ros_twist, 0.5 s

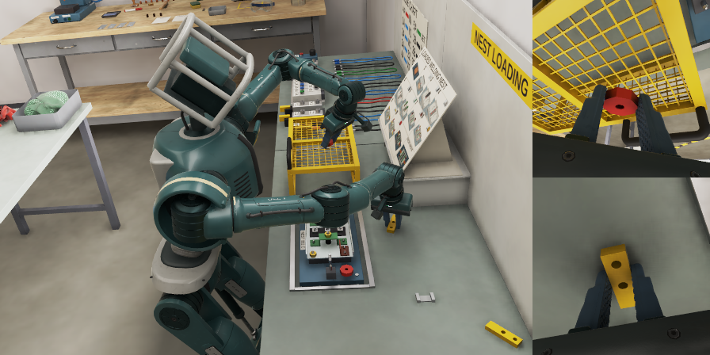R 517 159 15, 8 24 -97, -95 32 0, 22. L 332 348 199, -35 28 -89, -62 -78 0, 32. Base. Camera 381 -1114 986, -15 84 -52, 99 11 -11

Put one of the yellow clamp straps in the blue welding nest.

right_twist: {linear: {x: -0.049, y: -0.069, z: 0.121}, angular: {x: 0.01, y: 0.00, z: 0.14}}
right_gripper: {position: 0.000}
left_twist: {linear: {x: 0.000, y: 0.000, z: 0.000}, angular: {x: 0.00, y: 0.00, z: 0.00}}
left_gripper: {position: 0.000}
cmd_vel: {linear: {x: 0.000, y: 0.000}, angular: {z: 0.000}}
